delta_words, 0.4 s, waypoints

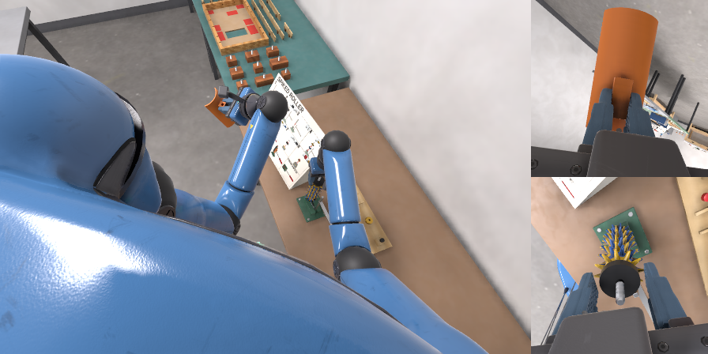R 193 752 370, 0 100 0, 100 0 7, 52. L -124 547 524, -63 56 54, -44 32 -84, 17. Base. Camera 1748, 0 89 45, 100 0 0

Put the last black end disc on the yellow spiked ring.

R right 1 up 17 near 1 L right 0 close 8 B500500500
